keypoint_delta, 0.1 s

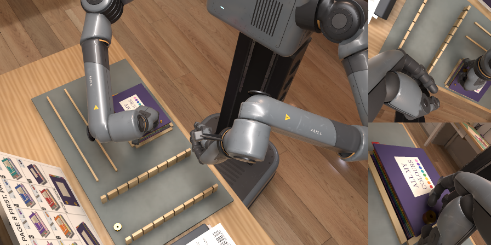R -58 1044 664, 1 100 2, 37 -2 93, 18, tips 17 22 108, 26 70 109, 6 44 75, -13 40 66. L 86 834 537, -30 36 88, 5 -92 39, 5, tips 17 -36 124, 24 -58 124, 6 -58 124, -14 -58 121. Camera 1091, 5 83 56, 100 -6 0

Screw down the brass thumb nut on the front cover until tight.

R500499501503500493494500506t500499500i500500500m500500500r500500500 L500500500t501499500i500501500m500500500r500500500
